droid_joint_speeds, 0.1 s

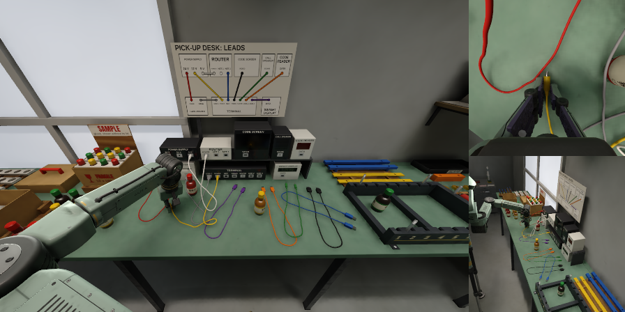R joints -77 99 96 103 -83 -83 -60, 704 280 20, 10 22 -97, 57 -81 -13, 11. Torso joints 610. Base. Head 0 33. Camera 245 0 580, 84 0 -54, 0 -100 0

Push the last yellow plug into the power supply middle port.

[-0.02, 0.14, -0.30, -0.07, -0.24, -0.18, 0.24, 1.00, -0.001, 0.000, 0.000, 0.00, 0.00, 0.00]
